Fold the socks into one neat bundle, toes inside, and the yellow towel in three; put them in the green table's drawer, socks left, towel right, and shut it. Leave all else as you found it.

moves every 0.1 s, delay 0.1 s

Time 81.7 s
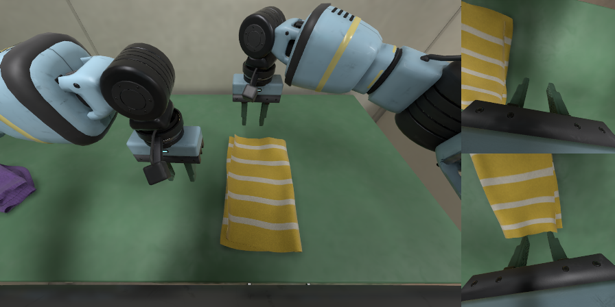C552 R518581341500600500400500507037e579535294 L472581301501600500400501508037e396538288 E500551

R539483492499498500505 L473484539501498501505
R538484492499498500500 L473485538501498501500
R539484492 L473484539501498500500
R539484492500499500500 L474484538500498500500e498492498
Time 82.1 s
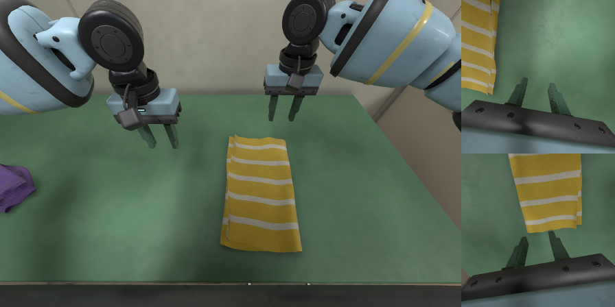C552 R535574337500600500400500504042e594533289 L460574318500600500400500505042e391536285 E500551

R537485493500498500500e527493485 L475485536500498501500e503490501
R529488494e520493488 L480489528e503493501
R519492496499499500505e513496492 L487492520501499500505
R509497498 L493497510
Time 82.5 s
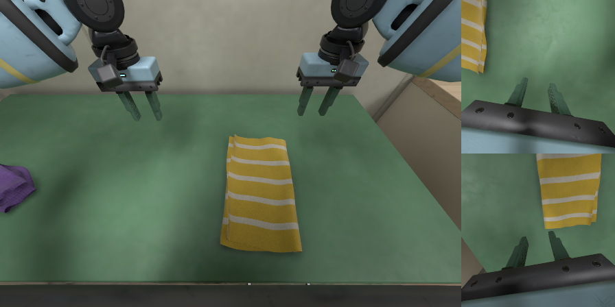C552 R551568334499600501400499503042e606530282 L450568333500600499400500502042e392532285 E500551

L498499503501500500497
R500500500500500499497
hold
hold
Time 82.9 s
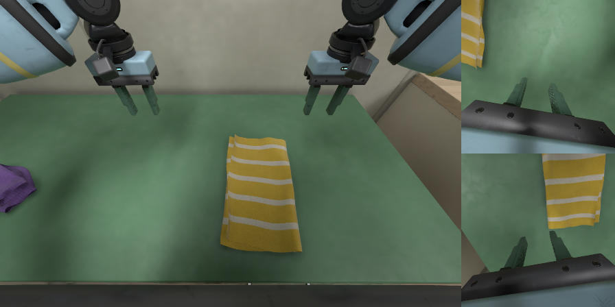C552 R553567333500600500400500502044e607530281 L448567336501600500400501502044e392532285 E500551

hold
hold
hold
L501500499
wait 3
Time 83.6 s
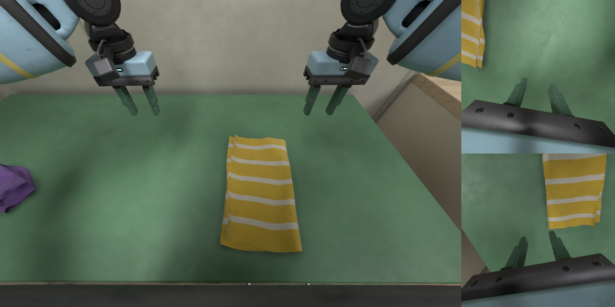C552 R553567333500600500400500502044e607530281 L448567335501600500400501502044e392532285 E500551

B498500500
B493500500
B486500500
B478501499
B470502499
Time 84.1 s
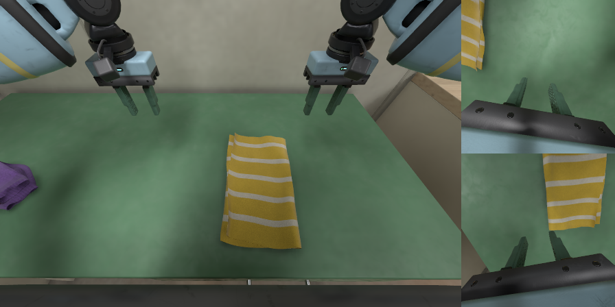C552 R553567333500600500400500502044e607530281 L448567335501600500400501502044e392532285 E500551

B464502499
R500499499 B457502500
L500499499 B451503499
B446503499
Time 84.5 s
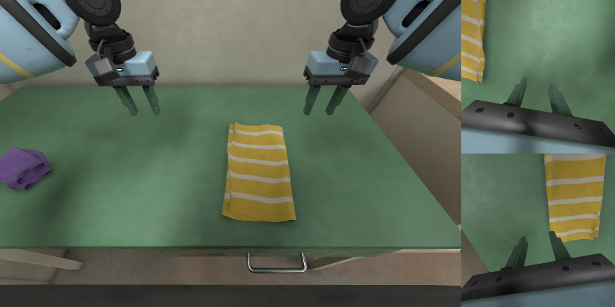C552 R553567333500600500400500502044e607530281 L448567335501600500400501502044e392532285 E500551

B442503499
B438503499
B435503499
B433504499
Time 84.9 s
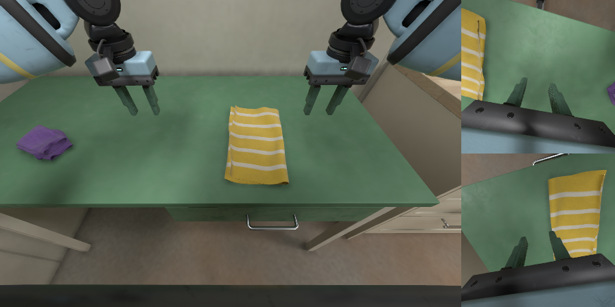C552 R553567333500600500400500502044e607530281 L448567335501600500400501502044e392532285 E500551

B430504498
B429504498
B429504499
B431503499
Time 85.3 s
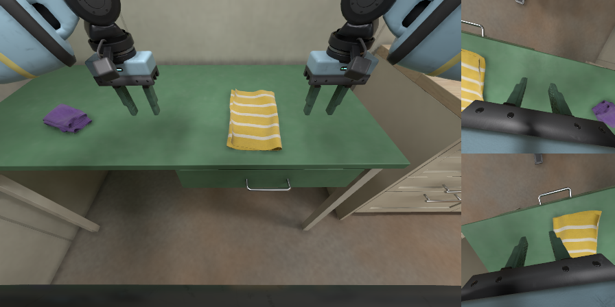C552 R553567333500600500400500502044e607530281 L448567335501600500400501502044e392532285 E500551

B433503499
B436504499
B438504498
B443503498
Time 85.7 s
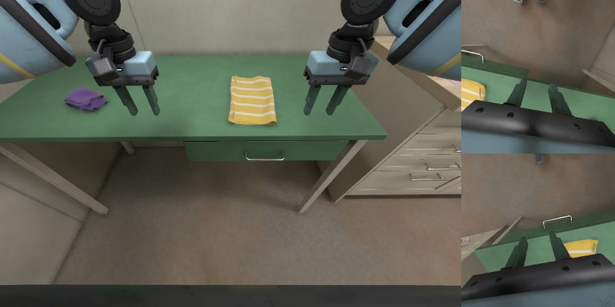C552 R553567333500600500400500502044e607530281 L448567335501600500400501502044e392532285 E500551

B447502499
B453502500
B459502499
B465502499
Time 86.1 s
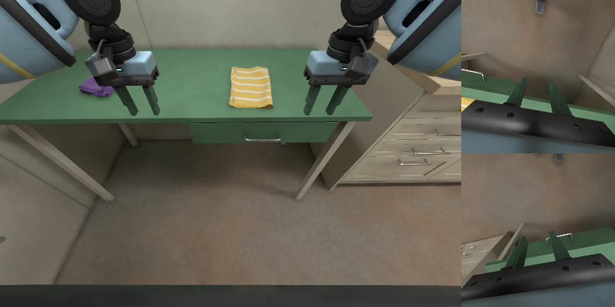C552 R553567333500600500400500502044e607530282 L448567335501600500400501502044e392532286 E500551

B472502499
B479501500
B486501500
hold
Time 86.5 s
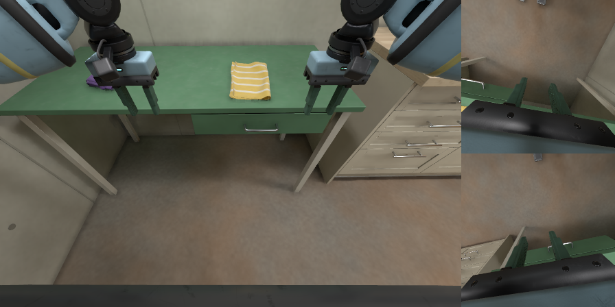C552 R553567333500600500400500502044e607530282 L448567335501600500400501502044e392532286 E500551

hold
hold
hold
hold
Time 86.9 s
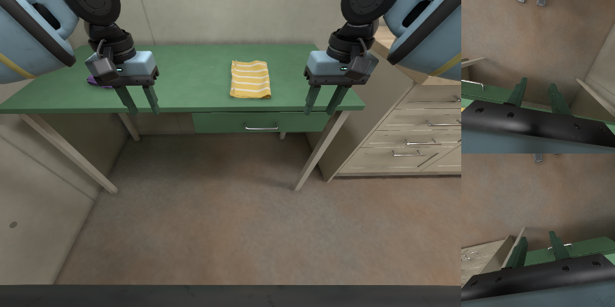C552 R553567333500600500400500502044e607530281 L448567335501600500400501502044e392532285 E500551

R498503503502496498500
R496508508503490497503
R493514513505484495500
R491517517508479493495
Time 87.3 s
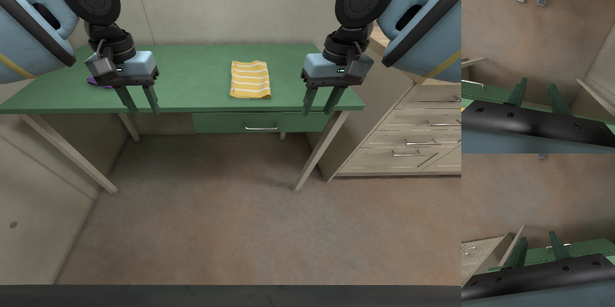C552 R552569335503600502400503495047e606531282 L448567335501600500400501502044e392532285 E500551

R490518518509476491500
R490519519509476491495
R489520520509476492500
R490519520509476492500e493504504
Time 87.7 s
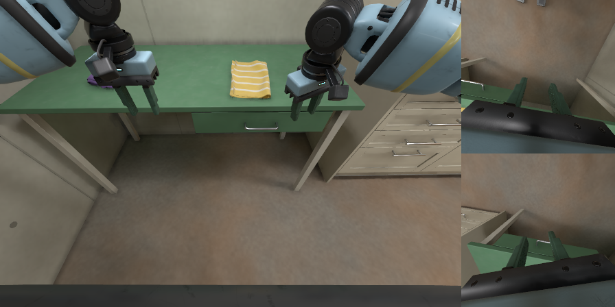C552 R548577343512598517409518463041e601533285 L448567335501600500400501502044e392532285 E500551

R490519519509476492500e493503504
R490519518509476492500
R489520519508476492503
R489520519509476492500
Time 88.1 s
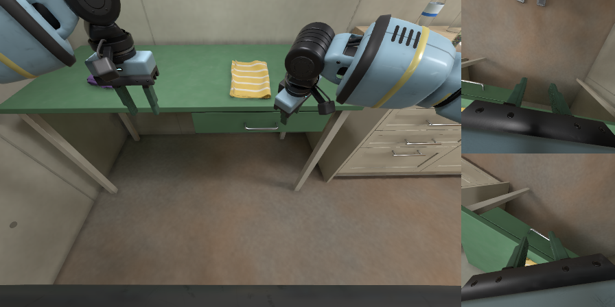C552 R544585352515592535432535436041e598536287 L448567335501600500400501502044e392532285 E500551

R490519519509476492495
R491520519509476492494
R490519520509476492500e498507501
R490520519508476492500
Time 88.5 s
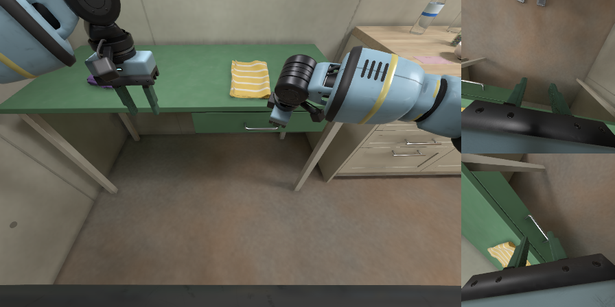C552 R539594360510585552464552422038e597540288 L448567335501600500400501502044e392532285 E500551

R491520519508479493500
R493523518507483494500
R495528519504489496500
R498532520
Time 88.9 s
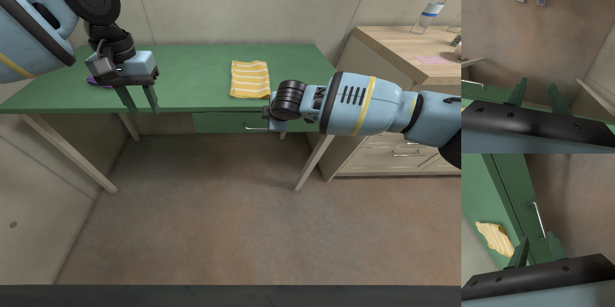C552 R535603369502578563496563422038e595545289 L448567335501600500400501502044e392532285 E500551

R499533519501499500500
R500531518e484516503
R501524513e486511503
R500517509500501501500
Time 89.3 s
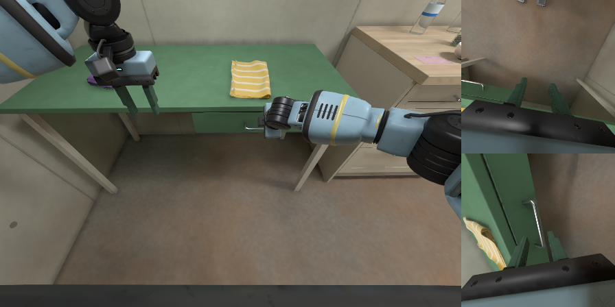C552 R535617377500577564501564423038e588553291 L448567335501600500400501502044e392532285 E500551

R500509504
hold
hold
hold
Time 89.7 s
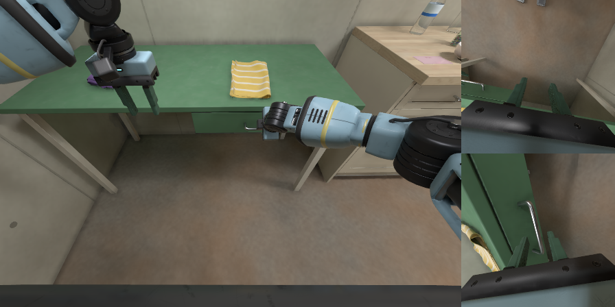C552 R535622380500577564500564423038e585556291 L448567335501600500400501502044e392532285 E500551

hold
R500500501
hold
R500500501
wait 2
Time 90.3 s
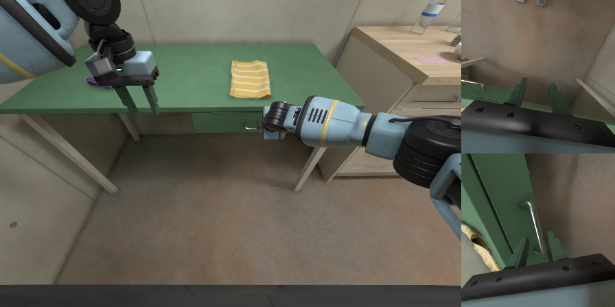C552 R535622380500577564500564423038e585556291 L448567335501600500400501502044e392532285 E500551

hold
R500503502
R500506505
R500510509
R499513512
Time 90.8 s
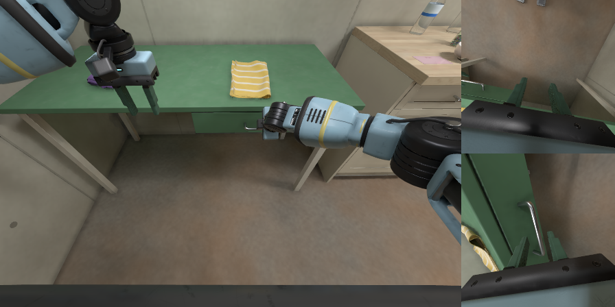C552 R535623381500577564500564423038e584557291 L448567335501600500400501502044e392532285 E500551

R499514513
R500514513
R500511510
R500507507
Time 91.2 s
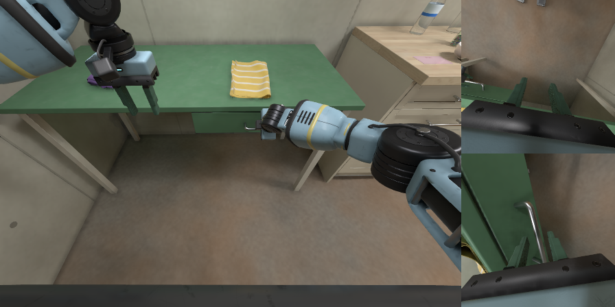C552 R535629387500577564500564423038e577561292 L448567335501600500400501502044e392532285 E500551

hold
R501501501
R500500500
hold
R500500500500500500462
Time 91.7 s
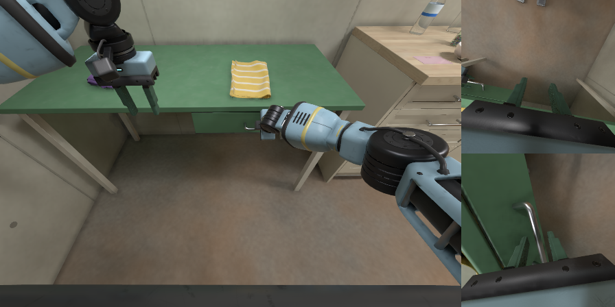C552 R535631389500577564500564423038e574563292 L448567335501600500400501502044e392532285 E500551

hold
hold
hold
hold
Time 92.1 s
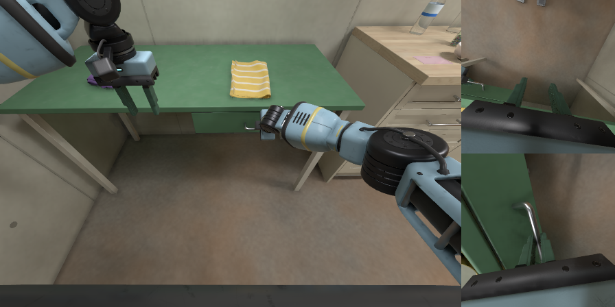C552 R535631389500577564500564423012e574563292 L448567335501600500400501502044e392532285 E500551

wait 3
R500499498
R500499494
R500499485
R500500475
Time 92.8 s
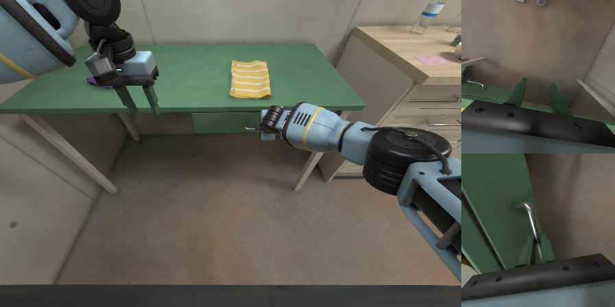C552 R535631388500577564500564423012e576562292 L448567335501600500400501502044e392532285 E500551

R500500467
R500500461
R500499457
R500499456
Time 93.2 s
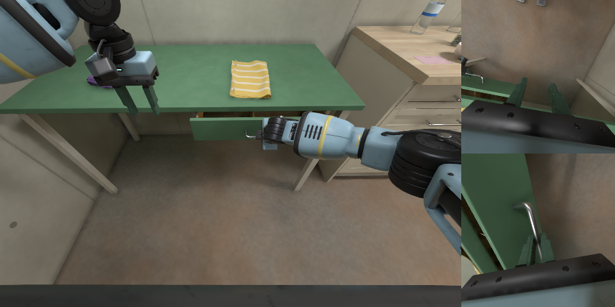C552 R535631374500576565500565424012e588561289 L448567335501600500400501502044e392532285 E500551

R500499456
R500499456
R500499456
R500499455
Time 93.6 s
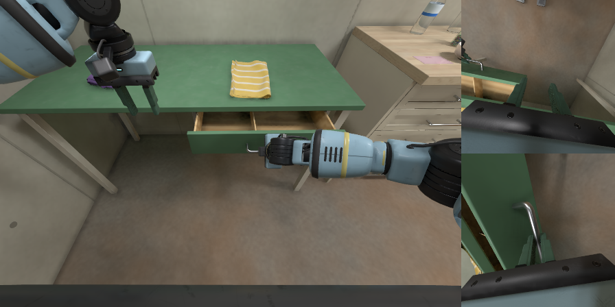C552 R535631355500576565500565424012e598562284 L448567335501600500400501502044e392532285 E500551

R500499455
R500499456
R500499456
R500498455
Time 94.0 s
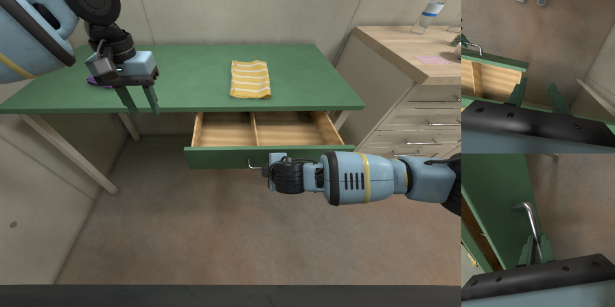C552 R535631335500576565500565424012e605565279 L448567335501600500400501502044e392532285 E500551

R500498455
R500498456
R500498455
R499498455
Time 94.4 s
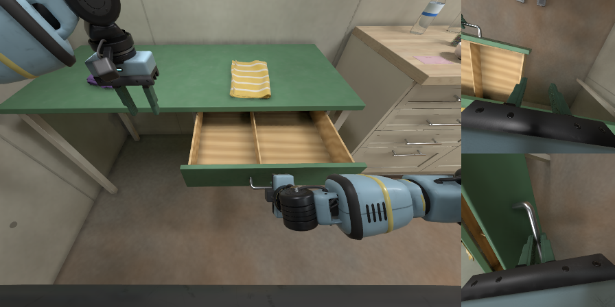C552 R535632315500576564500564424012e609569275 L448567335501600500400501502044e392532285 E500551

R499498459
R499498465
R499497473
R499497482
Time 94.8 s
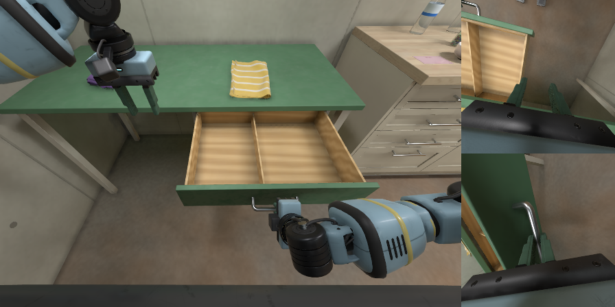C552 R535632298501576564500564424012e610575271 L448567335501600500400501502044e392532285 E500551

R499497490
R499497495
hold
hold
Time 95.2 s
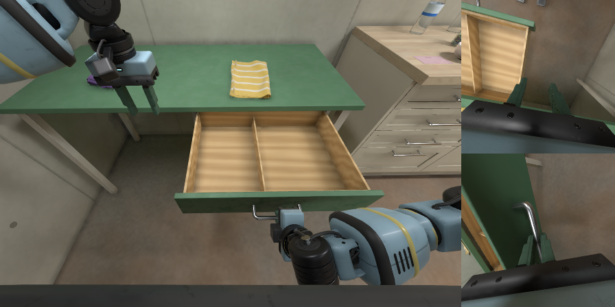C552 R535632293501577564500564423012e610577270 L448567335501600500400501502044e392532285 E500551

hold
R499495496497500501522
R499491494494500501500
R500485490489501501500
R501480490485503501500
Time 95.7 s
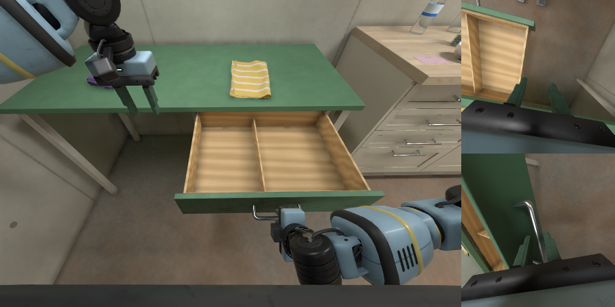C552 R535630292500579561500561421031e610575271 L448567335501600500400501502044e392532285 E500551

R501471492483508503500e502480509
R500464495484513505500e500476511
R500459497484515506500e500477509
R501459499484515505500
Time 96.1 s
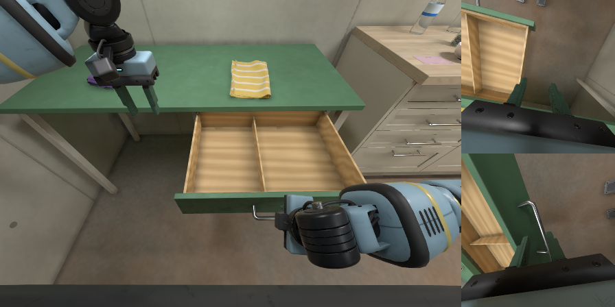C552 R535617288501591541487541410034e611567274 L448567335501600500400501502044e392532285 E500551

R506460505486514504505
R511463512489512504500
R519467520491509502500
R525470527493506501500
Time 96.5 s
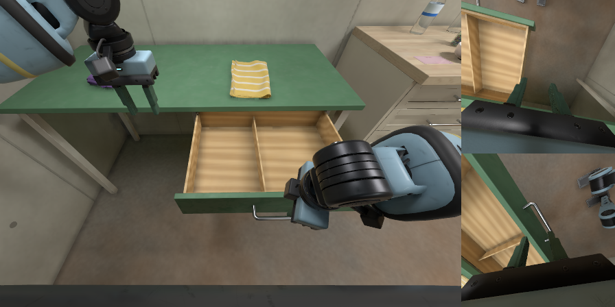C552 R537599290500598521466520408039e614558275 L448567335501600500400501502044e392532285 E500551

R528471530494505500500
R528471529494505500504
R528470529494505500500e509479494
R528470529495505500500e507474495
